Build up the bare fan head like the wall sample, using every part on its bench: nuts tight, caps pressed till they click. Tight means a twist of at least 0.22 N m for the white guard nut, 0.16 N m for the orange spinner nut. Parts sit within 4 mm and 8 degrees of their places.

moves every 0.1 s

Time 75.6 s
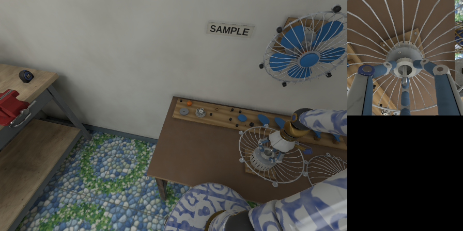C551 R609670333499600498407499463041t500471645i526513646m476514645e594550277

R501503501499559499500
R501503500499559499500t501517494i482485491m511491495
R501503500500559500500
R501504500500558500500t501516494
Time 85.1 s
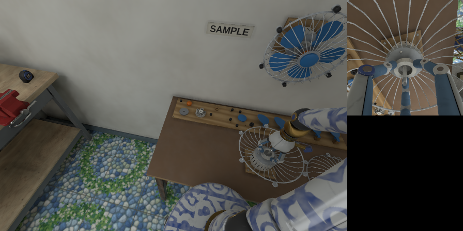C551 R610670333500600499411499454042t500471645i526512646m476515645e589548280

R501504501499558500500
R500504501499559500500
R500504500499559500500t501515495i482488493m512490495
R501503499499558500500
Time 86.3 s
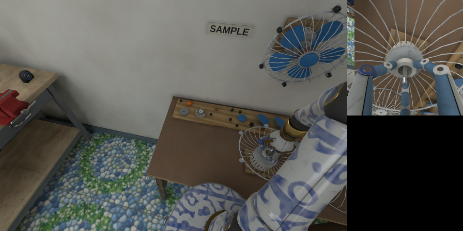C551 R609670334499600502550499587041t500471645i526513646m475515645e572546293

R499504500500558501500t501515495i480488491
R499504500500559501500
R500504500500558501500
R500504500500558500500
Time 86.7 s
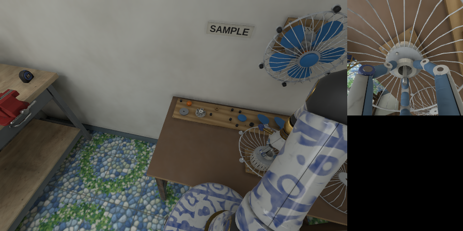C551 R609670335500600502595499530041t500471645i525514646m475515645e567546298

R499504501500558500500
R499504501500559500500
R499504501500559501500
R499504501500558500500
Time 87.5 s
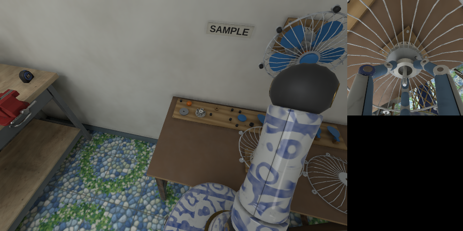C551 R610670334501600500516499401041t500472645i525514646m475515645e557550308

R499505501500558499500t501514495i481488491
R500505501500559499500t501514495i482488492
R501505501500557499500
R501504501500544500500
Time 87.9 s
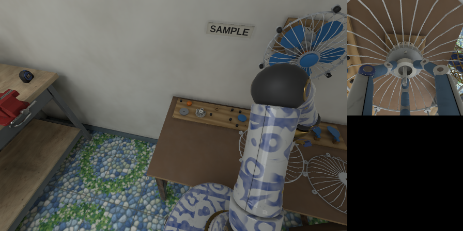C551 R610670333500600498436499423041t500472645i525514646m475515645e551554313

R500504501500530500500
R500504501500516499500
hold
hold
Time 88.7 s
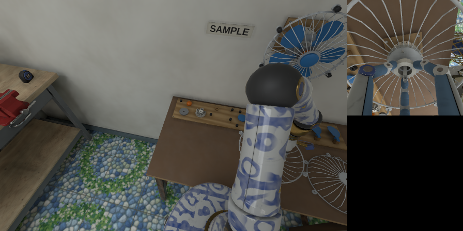C551 R610667333500600498425499434041t500472645i524514646m474514646e550553312

R500499501500459500500
R500499501500458500500
R500500500501458500500
R500500500501458500500
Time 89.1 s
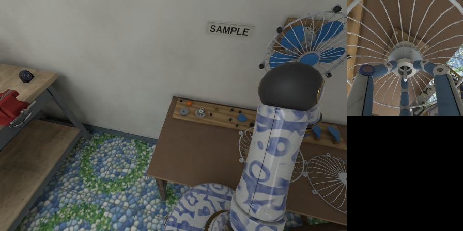C551 R610667333501600499478499403041t500472645i524514645m474514646e554550308

R500500499500458500500
R500499500500459500500
R500499500500459500500
R500499500500458501500
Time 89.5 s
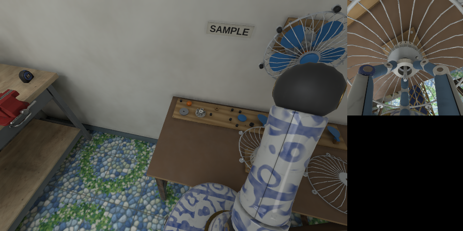C551 R610667334502600500539499408041t500472645i524514645m474514646e558548304

R500500500500458501500t501514495m517492493
R500500500500458500500
R500500500501458500500
R500500500501458501500
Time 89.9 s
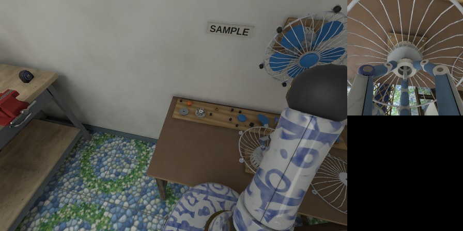C551 R610667334501600501586500449041t500472645i524514645m474514646e562547300

R500500500500459501500
R500500500500459500500
R500500499500458500500
R500500499500458500500
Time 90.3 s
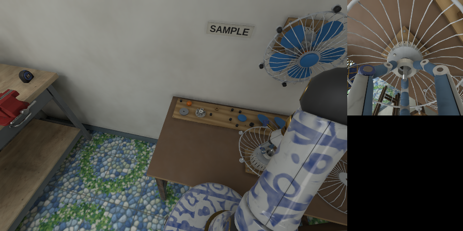C551 R609667334500600501600500508041t500472645i524514645m474514646e566546297

R500500500500458500500
R500500500500458501500
R500500500500458501500t501514495i482487491m517493493
R500500500501458500500
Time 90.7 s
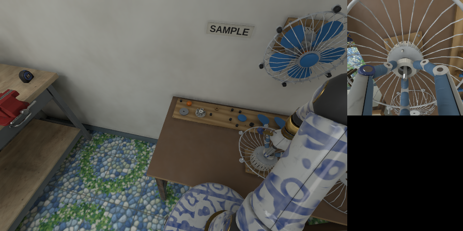C551 R609667334499600501575500566041t500472645i524514645m474514646e569545294

R500500500501459500500
R500499500500459500500
R501500500500458500500
R501500500500458500500
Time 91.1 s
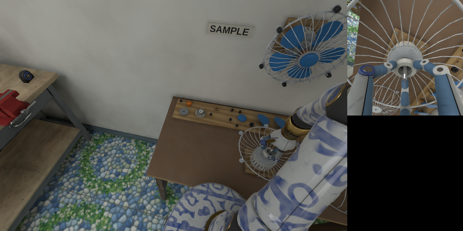C551 R608667334498600501531500595041t500472645i524514645m474514646e573545291

R501500500500458500500
R500500500500458500500
R500500500500458500500
R500500500500458501500
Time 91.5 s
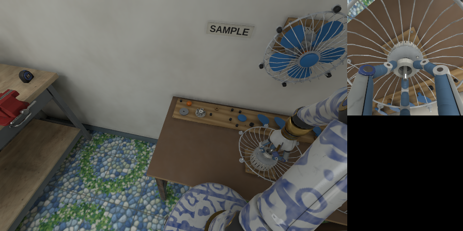C551 R609668333498600499461500592041t500472645i524514645m474515646e576545288

R500499499500459501500
R500499499500459500500
R500500499500458500500t501514495i483487492m518493493
R500500500500457500500
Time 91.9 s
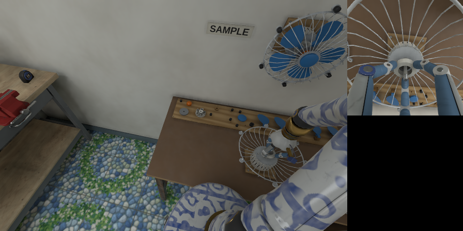C551 R609667333498600498415500552041t500472645i524514646m474515646e580545285

R500500500501458500500
R499500500501458500500
R500500500500458500500
R500500501500459500500
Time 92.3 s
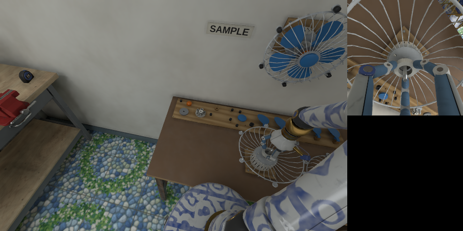C551 R609667333500600498400499492041t500472645i525514646m475515646e584546282

R500500501500458500500
R500500500500458500500
R500500500500459500500t501513495i481488491m517492492
R500499500500460500500
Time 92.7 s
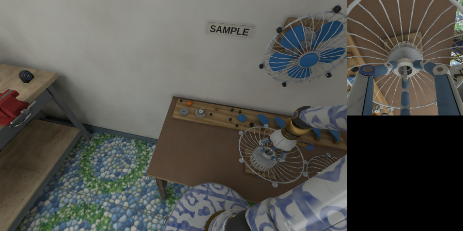C551 R610667333501600498424499435041t500472645i525514646m475515646e588548279

R500499500500468501500
R500500500500477501500e509504492
R500500500501488500500
hold
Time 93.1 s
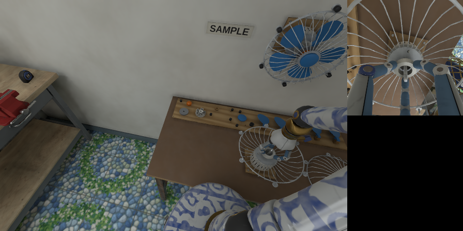C551 R610667333501600499452499413041t500472645i525514646m475515646e591549276

R500500500500500500500
R500500501
hold
R500500500500501501500
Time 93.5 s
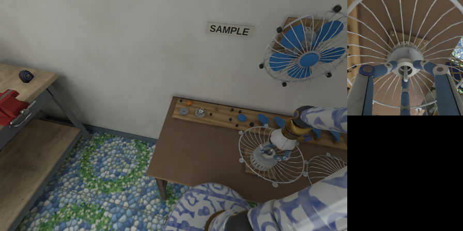C551 R610667333501600499452499412041t500472645i525514646m475515646e591549277

R501500499501505504500e510505493
R502501499501509507500e518509488
R503501499501512509500
R503501500501512509500
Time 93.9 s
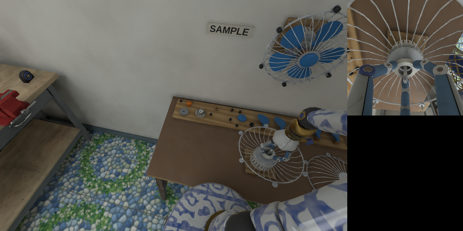C551 R610668333492600500442496419041t500472645i525514646m475515646e597552273

R502501500501511508500
R501501499501509507500
R501501499500505505500
R501500500500502502500t501513495i481489491m518492492
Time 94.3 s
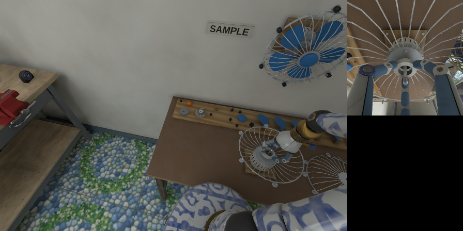C551 R610668333483598503433490426041t500472645i525514646m475515646e600555271

hold
hold
R500500499
R500501498
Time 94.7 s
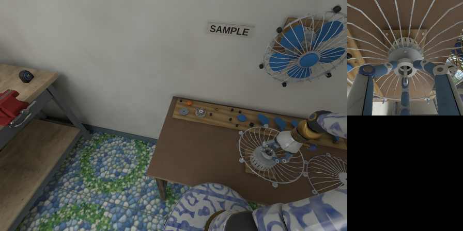C551 R611668333482598503433490427041t500472645i525514646m475515646e601555271

R500502499
R500503500
R500503500
R500503500
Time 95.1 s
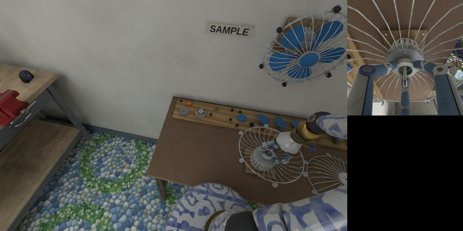C551 R611670333482598503433490427041t500472645i525514646m475515646e601555271

R500503500
R501502500t501513496
R500501500
Rt501512496i480489491
hold
Rt501513495
Rt501510497i485491494m514494494
Rt500503499i495497498m505498498
Rt500499500i501500500m499500500
Rt500499500i501501500m499501500
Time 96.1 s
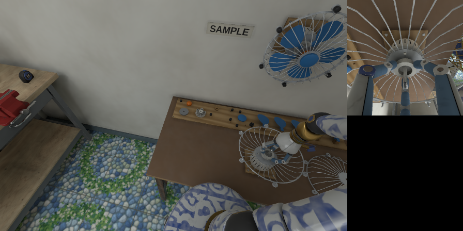C551 R611670333482598503433490427042t500471646i525514646m475515646e601556271

Rt500498500i501501500m498501500
Rt500498500i502501500m497502500
Rt500494500i505503500m494503500
Rt500491500i508505500m492504500
hold
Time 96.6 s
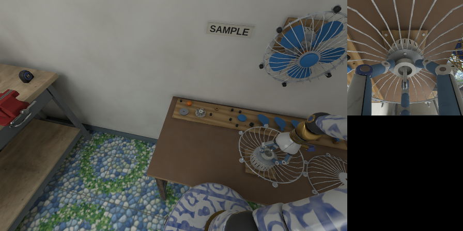C551 R611670333482598503433490427052t500466646i529517646m470518646e601556271

Rt500495500i505503500
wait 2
Rm499500501
hold
R499500500500499499500
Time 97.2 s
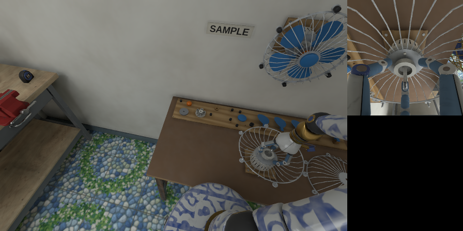C551 R611670333482598503433490427065t500460646i535520646m464520647e601556271

R498500500500495496500
R498501501500490492500
R497502502499488490500
R496502501499487490500
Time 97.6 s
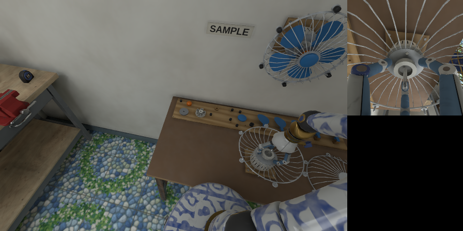C551 R610671333491600501441496419065t500460646i535520646m464520647e598554274

R496501500499489492500
R497500500499491493500
R499500500499495496500
R500500500
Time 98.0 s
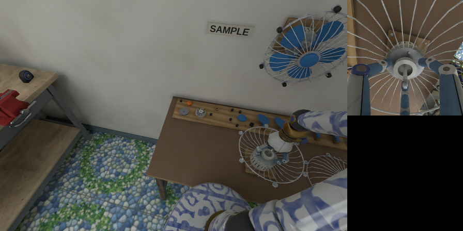C551 R610671333501600499452500412065t500460646i535520646m464520647e594551277

hold
hold
Rt500502501i498499501m503499500
Rt500504501i496498501m505497500
R501499500
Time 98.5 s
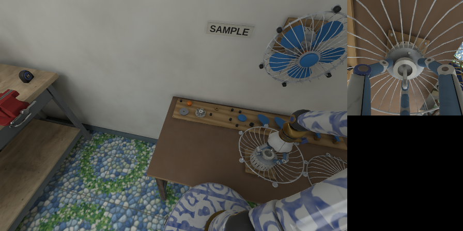C551 R610671333501600499452499412060t500462647i533519647m467519647e594551277

Rt500505500i496497500m505497500
Rt500506500i495497500m505497500
Rt500506500i495497500m505497500
Rt500506500i495497500m505497500
Rt500502499i498499499m502499499
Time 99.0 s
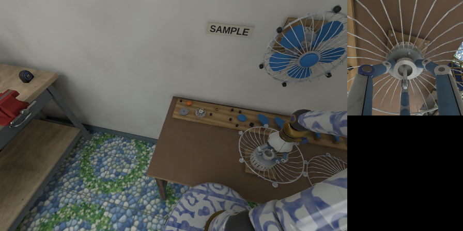C551 R610671333501600499452499412049t500468647i528517647m472516647e594551277

Rt500513495i484491493m516491493
Rt500524489i471483484m530483483
R500500499t500532484i463478476m538478475
R500500499
R500500499
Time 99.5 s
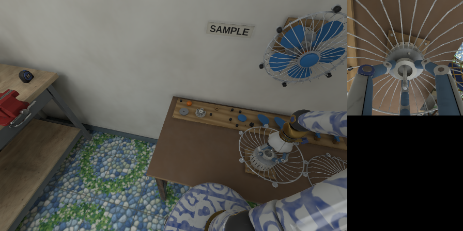C551 R610671333501600499452500412045t500470646i526515646m474515646e594551277

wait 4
R500501499
R500501499500502500500
R500501499500514500500
R500501499500528500500
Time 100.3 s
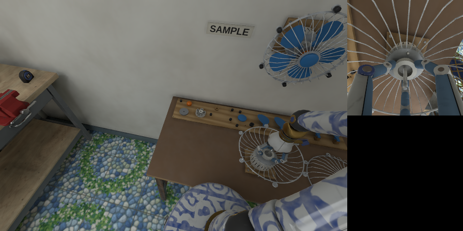C551 R610672333501600499440500420044t500470646i527515646m474515646e594551277

R499501499500543500500
R499501499499553500500
R499501499499558500500
R499501499500558500500
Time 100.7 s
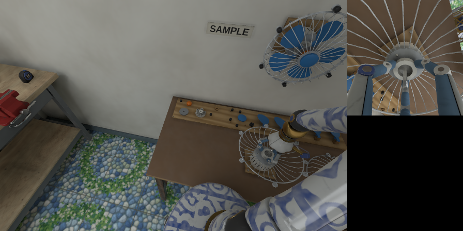C551 R609672333500600498401500484044t500470646i527515646m474515646e588549282

R500501499500558500500
R500501499500558500500
R500501499500558500500
R500501499500558500500
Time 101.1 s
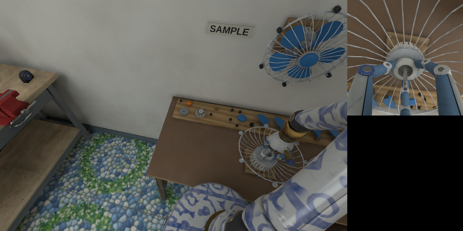C551 R609672333499600499417500555044t500470646i527515646m474516646e583547286

R499501500500559501500
R499501500500559501500i463480477m535477477
R500501499499558500500
R500501500499558500500
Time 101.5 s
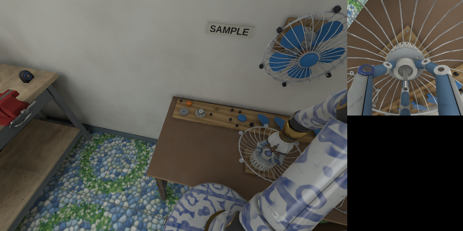C551 R609672333498600500498500600044t500470646i526516646m474515646e578547291

R500501500500557500500
R501501500500558500500
R501501500500558500500
R501501500500558500500
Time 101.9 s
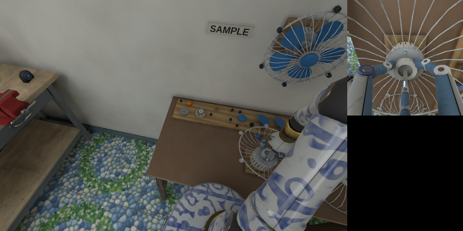C551 R609672334499600502574500567044t500470646i527515646m474515646e573547295

R501501500500558500500
R501501500500558500500
R501501500500559500500
R500501500499558500500
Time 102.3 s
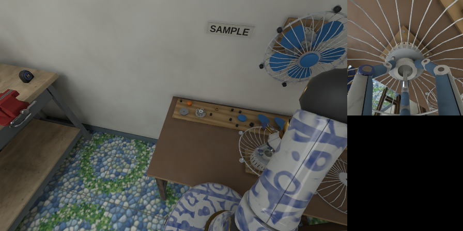C551 R609672334500600502599500488044t500470646i527515646m474515646e567548300

R500501499499558500500
R500501499500558499500
R500501499500558499500
R501501499500558500500
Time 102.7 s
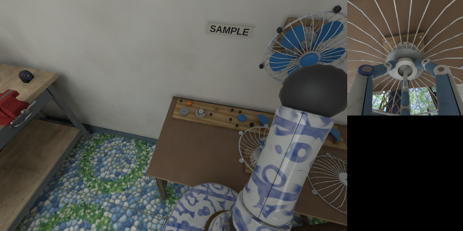C551 R610672334502600501556500417044t500470646i527515646m474515646e561549305

R501501499500558500500
R500501499500557500500
R500501499500558500500
R500501499499558500500
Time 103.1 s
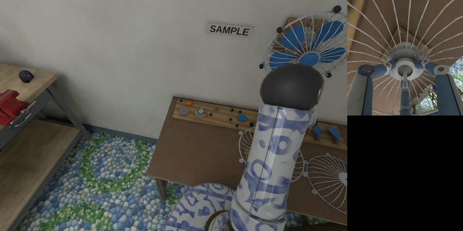C551 R610672333502600500474500403044t500470646i526515646m474515646e555552310

R500501499499558500500
R500501499500556500500
R500501499500544500500
R500501499500529500500
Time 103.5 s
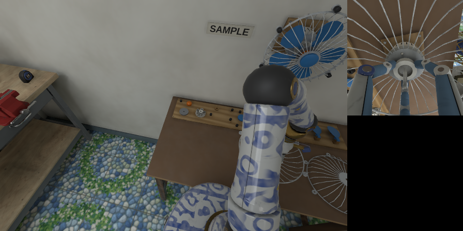C551 R610672333501600498417500444044t500470646i526515646m474515646e549557315

R499501499500515500500
hold
hold
Rt500523491i471485485m528482485
R500500499t500508498i489494497m510493497
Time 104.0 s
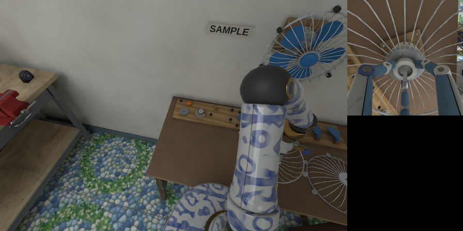C551 R609672333501600499412500452044t500470646i526515646m474515646e548557316

Rt500499500i500500501m500500501
Rt500499500i501500500m499501500
Rt500499499i501501499
Rt500499499i502501499m499501499
Rt500495500i505503500m496503500
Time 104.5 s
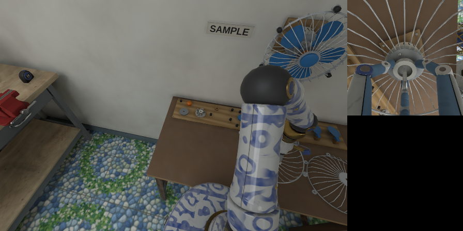C551 R610672333501600498413500451051t500467646i529517646m471516646e548557316

Rt500494501m495504500
hold
Rt500498500m498502500
R500500500500498500500
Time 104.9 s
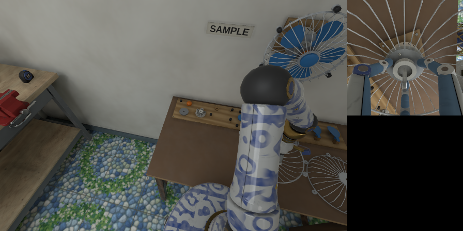C551 R610672333501600498413500451061t500461647i532519646m466519646e548557316

R500500500500486500500
R499500500500471500500
R500500499500457500500
R500499499500448500500
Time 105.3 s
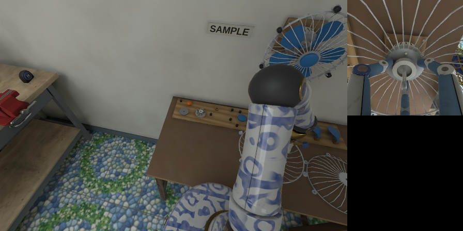C551 R610672333501600499446500416061t500461646i533519646m466520646e551555314

R500499500500444500500
R500500500500442500500
R500500501500442500500
R500500500500443500500
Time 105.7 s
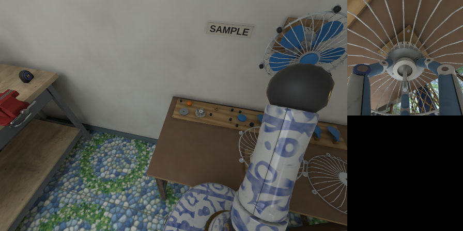C551 R610672333502600500529499404061t500461646i533519646m466520646e557551308

R500500500500443500500
R500499500500443500500
R500499500500443501500
R500499500500443501500
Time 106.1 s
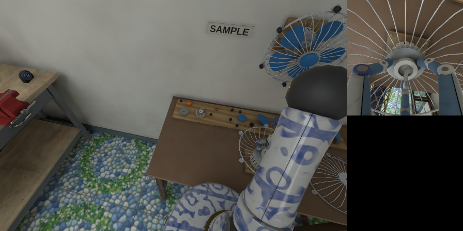C551 R609672334501600501586499449061t500461646i533519646m466520646e563549303

R501500500500443500500
R500500500500442500500
R500499500500443501500
R500499500500443501500
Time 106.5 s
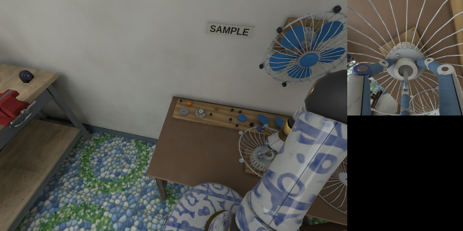C551 R609672334500600501595500532061t500461646i533519646m466520646e569547298

R500500500500443500500
R500500500500443500500
R500500500500443501500
R501500500500443501500
